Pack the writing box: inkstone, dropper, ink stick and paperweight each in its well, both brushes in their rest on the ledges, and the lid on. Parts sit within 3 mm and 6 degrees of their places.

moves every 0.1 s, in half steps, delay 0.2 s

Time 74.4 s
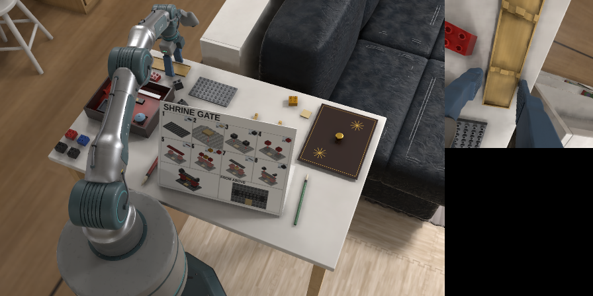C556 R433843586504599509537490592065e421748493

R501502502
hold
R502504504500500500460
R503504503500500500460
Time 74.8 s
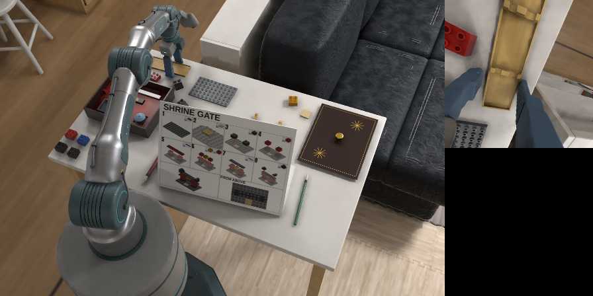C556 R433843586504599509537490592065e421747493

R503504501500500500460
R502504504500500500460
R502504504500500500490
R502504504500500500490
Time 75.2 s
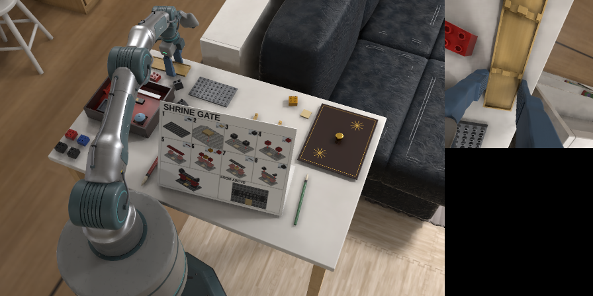C556 R433844585504599510537489592055e421747493

R502504504500500500490
hold
hold
hold
hold
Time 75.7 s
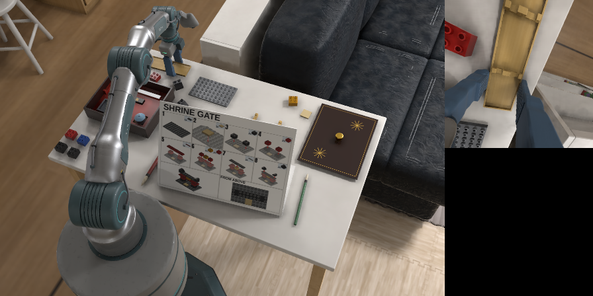C556 R433844585504599510537489592055e421747493

R503498503
R503490503
R502470504
R500452500
R496436491
R490432474498502501500
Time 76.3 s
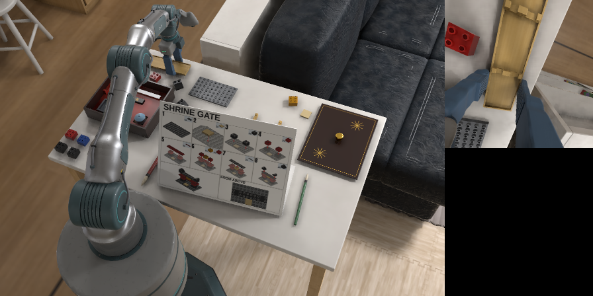C556 R433839585504599510537489592055e421743492

R483434453
R474446433498502501500
R470464417498504501500
R467480410
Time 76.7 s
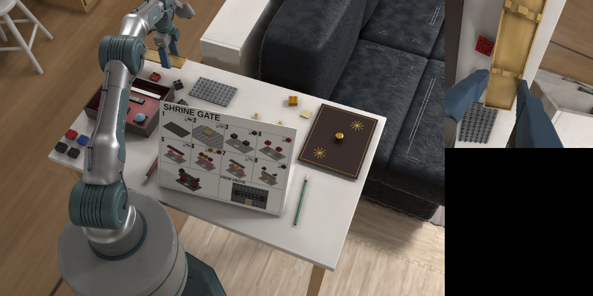C556 R430825578504599510538489592055e419723484

R465496406
R464508404496502502500
R466520408498504501500
R470526417
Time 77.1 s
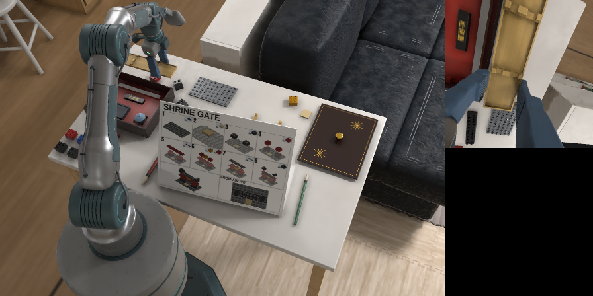C556 R423821559505599510540489591055e415705473

R479524437
R487518460
R493512484
hold
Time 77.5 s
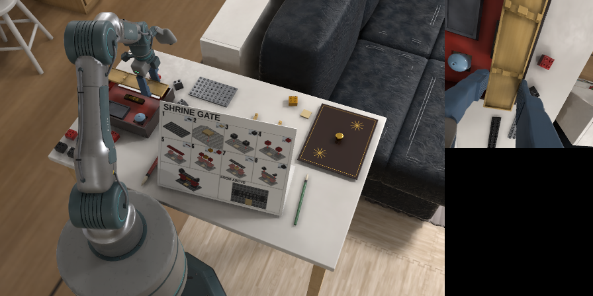C556 R417825543505599510541489590055e412699467

R502502504498502501500
hold
hold
R503504501500498500500
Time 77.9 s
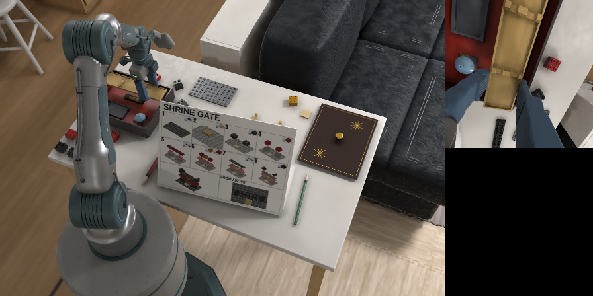C556 R416826541505599509542490590055e412699467

R505504502499498498500
R505506502498498496500
R503510503
R503514501499500498500
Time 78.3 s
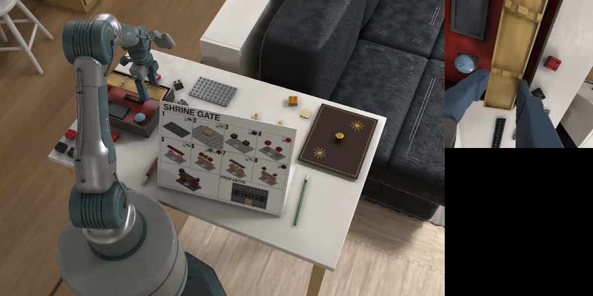C556 R416826541506599509541489591055e411699467

R503514501
R499512503
hold
R498504505
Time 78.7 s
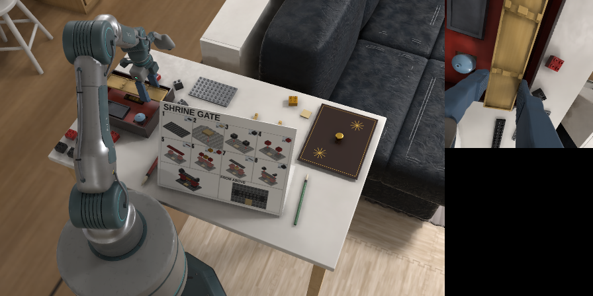C556 R416828541507599509541489591055e411700468

R497504503
R499508503501500502500
R501514502502500504500
R503518503
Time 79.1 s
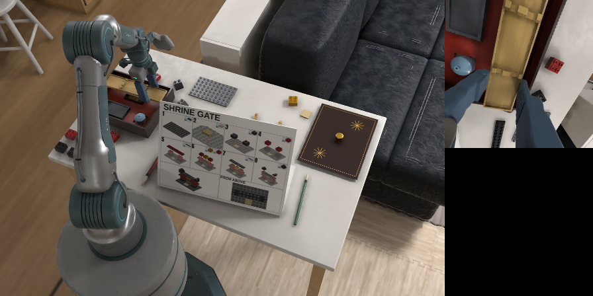C556 R415829542507599509541489591055e411700468

R505520502502500504500
R503520503502500504500
R503516501
R501510502
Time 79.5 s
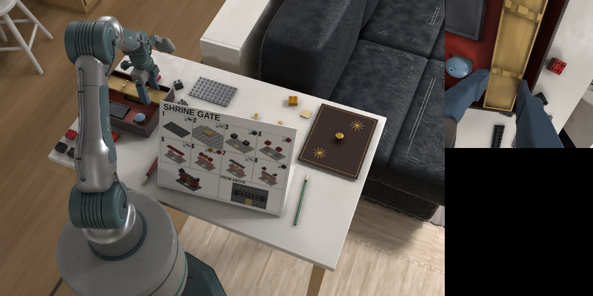C556 R416832542505599510541489591055e412702470

R501506502
hold
hold
hold
R503506501
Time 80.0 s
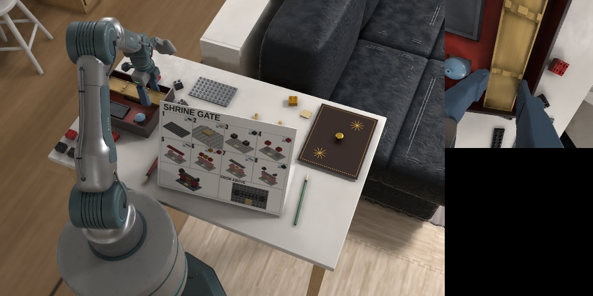C556 R415833542504599510541489591055e412702470

R503510501499500503500
R503512503
R502510504
R501508502
R501508502
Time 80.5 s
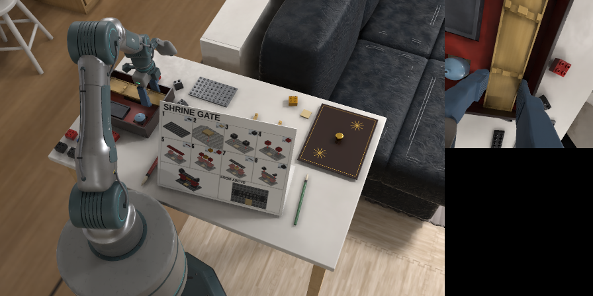C556 R416835542503599510541490591055e412703471

R503508501
R503508503
R503508501
R501506502
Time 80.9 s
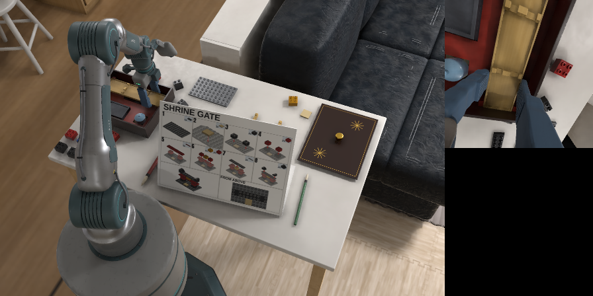C556 R416836542504599510541490591055e412704471

R501506502500500500500
hold
hold
R502504504501500502514
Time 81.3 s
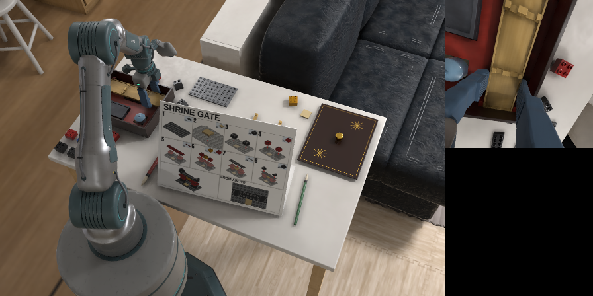C556 R416836542504599509541490591055e412704472

R502504504501500502504
R502502505
hold
R503496503
R503490501
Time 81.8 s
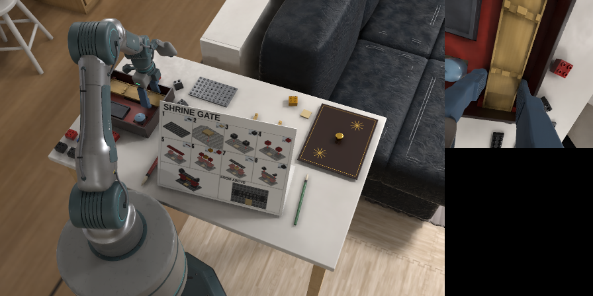C556 R416836542504599510541490591059e412704472

R503472501
R501456502
R501438502
R503432501
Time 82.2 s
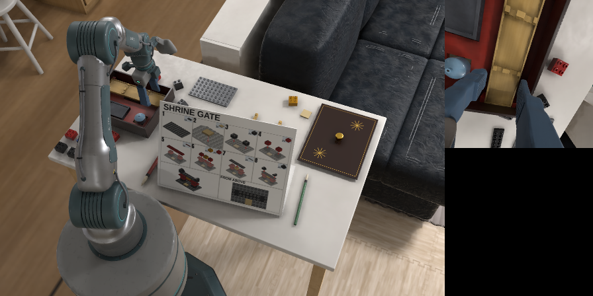C556 R416830542504599510541489591059e412701469

R503442501
R503462503
R502484504
hold
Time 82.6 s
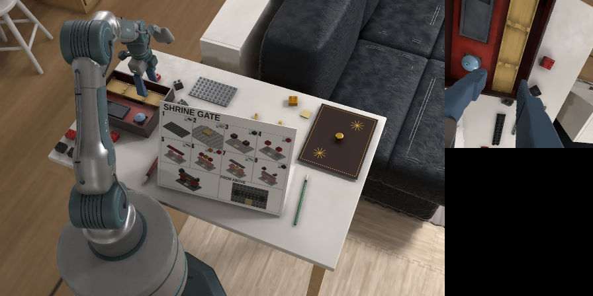C556 R416818542504599510541489591059e412695463

hold
B499499500
B495492500
B487480500
B478468500
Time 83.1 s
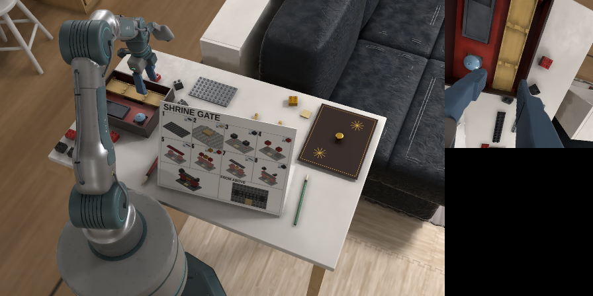C556 R416817542504599510541490591059e413695462

B472459500
B469454499
B471456499
B478466501
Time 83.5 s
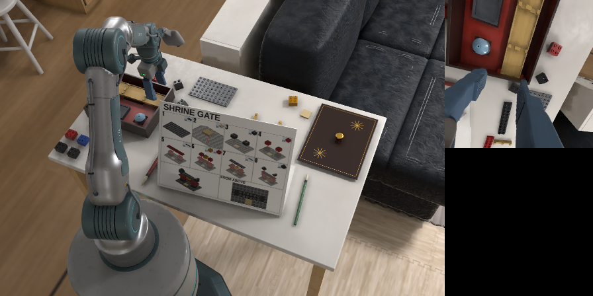C556 R431815529503599511541489590059e427696452

B486479501
hold
hold
hold
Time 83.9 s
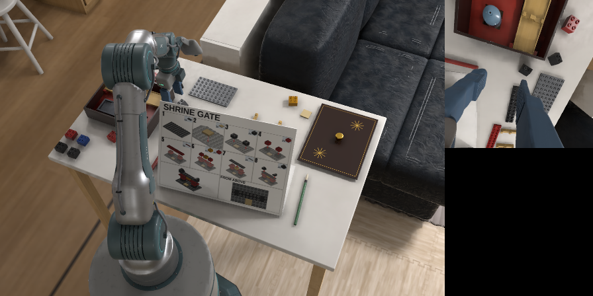C556 R442817522503599510541490591059e436697446

hold
hold
hold
hold
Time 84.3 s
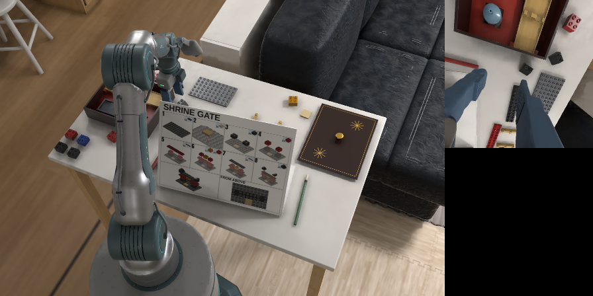C556 R441817522504599510541490591059e436697446

R490504502500490500460
R479502503502476499460
R461500502502456499460
R448498501502440499471
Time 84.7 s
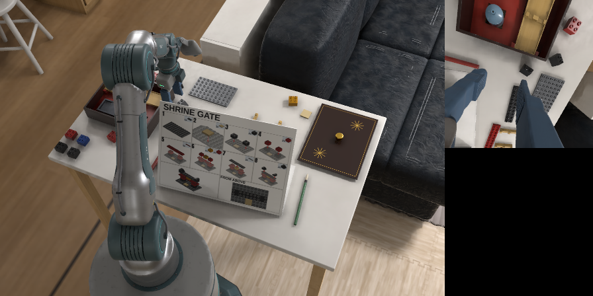C556 R439817522503599511534489594047e435697446

R440498503504428498500
R437498502504424500500
R435500501503424501500
R438500499503424501500
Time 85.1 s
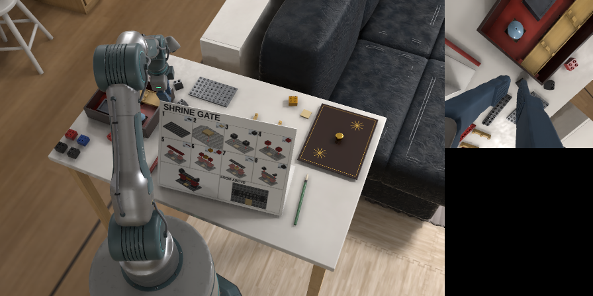C556 R427816522498599513485487598018e431696444

R444500492503424503500
R453500483502424504500
R462502473502424504500
R470502467502422504500
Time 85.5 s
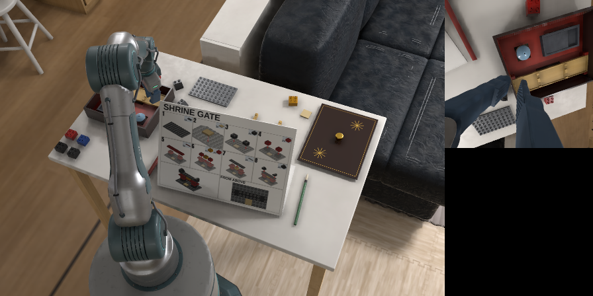C556 R415816520490599512436484575018e428695443

R474502461502422504500
R474502461500424504500
R474504461500424504500
R474504461500422504500
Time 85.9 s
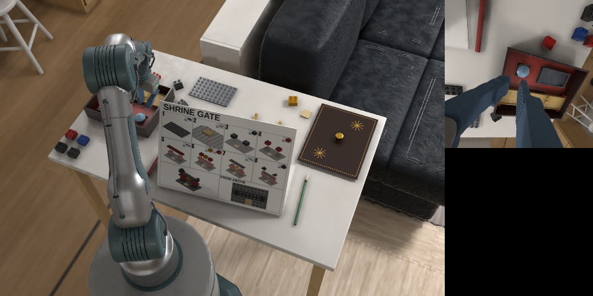C556 R410816513483598507408482536018e427693441

R472504462500422504500
R472502462497424503500
R476502460497424503500
R480504459497424503500
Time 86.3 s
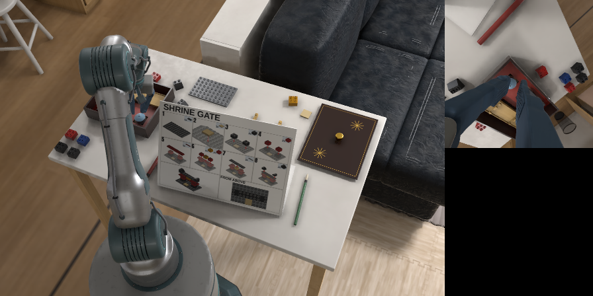C556 R403816503480598495405479475018e425692440

R486504458497422503500
R492504458496422502500
R499504454495424502500
R501504453495424502500
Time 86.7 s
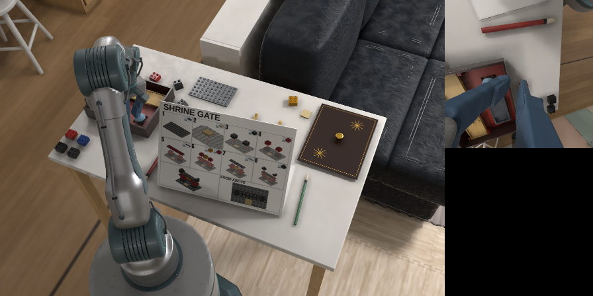C556 R400816495483597484429477434018e423692440

R502504455496424500500
R502504455496424500500
R500504456496424500500
R502504455495424498500
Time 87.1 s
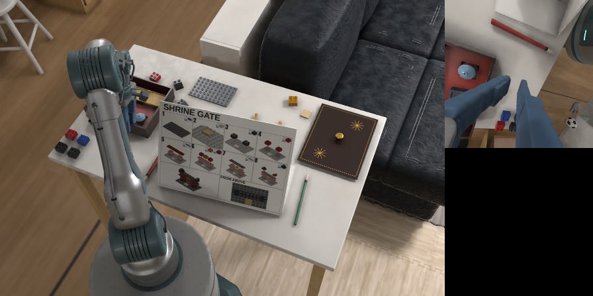C556 R400816483495597474481474405018e419691438

R501504453495424498500
R501504453495424498500
R504506455495424498500
R510508454497426497500
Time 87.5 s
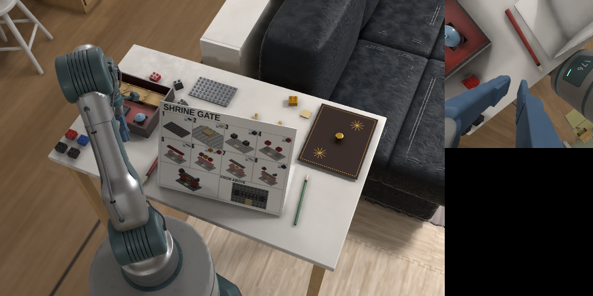C556 R400816473510596473534471411018e414689433

R526512451497430497500
R541518449497434497500
R552528451498442496500
R557538455498452496500
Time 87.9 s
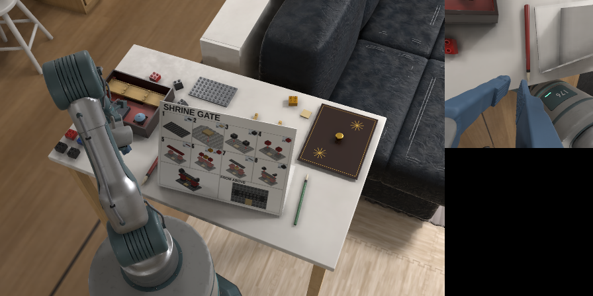C556 R404819462524595480574468440018e412685426

R551546467499470498500
R541550480499484498500
R528544490
R515532495
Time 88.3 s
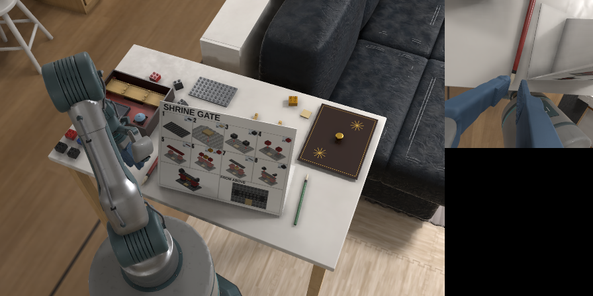C556 R415827454530594486586467461018e412685427

R505516498
R503506501500500500500
hold
hold
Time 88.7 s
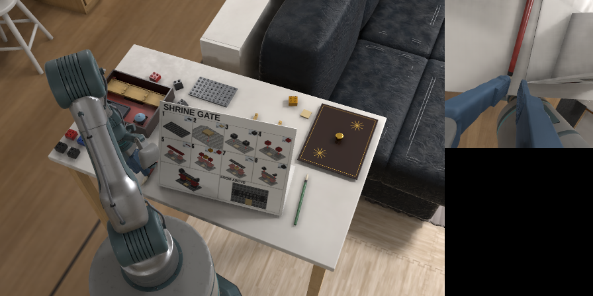C556 R417831453530594486586467461018e412686429

R502512504
R503524503
R503538503
R503548501
R501548502
